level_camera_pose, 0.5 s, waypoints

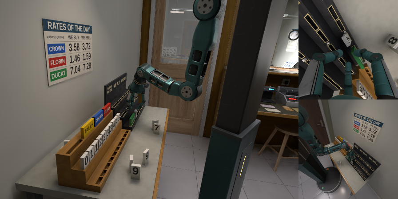R -64 393 1052, -11 99 2, 35 6 -93, 35, tips 0 -25 153, 22 13 153, -22 13 153. Base. Camera 503, 2 31 95, 100 -7 0
R484598513489599502535506407035t500500500i500500500m500500500 B500500500

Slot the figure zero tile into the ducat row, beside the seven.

R468585465483598506540512409035
